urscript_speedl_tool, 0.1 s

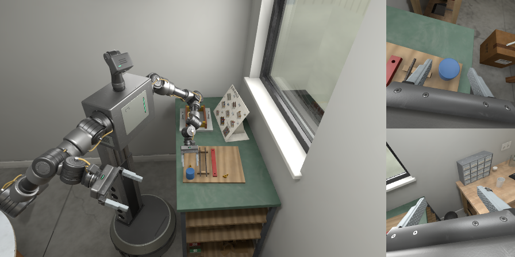R -204 672 498, 93 31 -20, -21 1 -98, 110. L -16 1122 1046, 5 70 -72, -100 0 -7, 78. Base. Camera 1229, 0 62 78, 100 0 0

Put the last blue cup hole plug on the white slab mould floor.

speedl(in_tool([0.000, 0.000, 0.000, 0.00, 0.00, 0.00]), a=5) # right
rq_move(0) # right
speedl(in_tool([0.000, 0.000, 0.000, 0.00, 0.00, 0.00]), a=5) # left
rq_move(74) # left
set_base([0.000, 0.000, 0.00])
